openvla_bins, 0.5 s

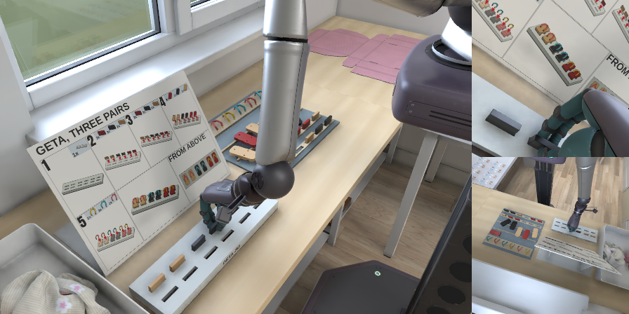R -45 149 885, -7 76 65, -77 -45 45, 3, tips 14 38 124, 24 55 125, 6 57 125, -10 43 56, -22 42 51. Base. Camera 703, 0 -79 -61

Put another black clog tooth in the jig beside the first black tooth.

128 120 123 128 128 128 50 127 114 131 129 140 129 128 138 129 128 127 131 128 127 130 128 128 128
